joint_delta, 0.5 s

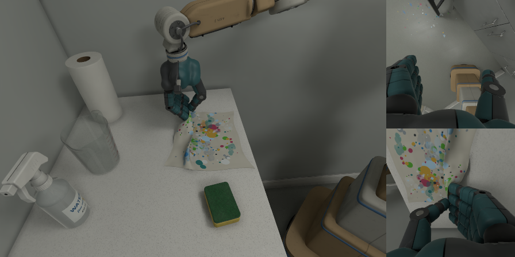R joints 11 64 61 -119 91 -152, 373 -712 74, -8 1 -100, 63 -77 -6, 0, tips 0 -14 180, 43 6 183, 14 6 184, -14 6 184, -43 6 183. L joints 49 13 55 15 -102 97, 653 242 88, 0 0 -100, 0 -100 0, 156, tips 0 97 180, 43 -93 183, 14 -93 183, -14 -93 183, -43 -93 183. Torso joints 684. Camera 766 -301 516, -51 -51 -70, -66 75 -6

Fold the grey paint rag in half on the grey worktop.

R427544649557571587500t500512495i500494498m500494498r500494498l500494498 L500499500499500500500
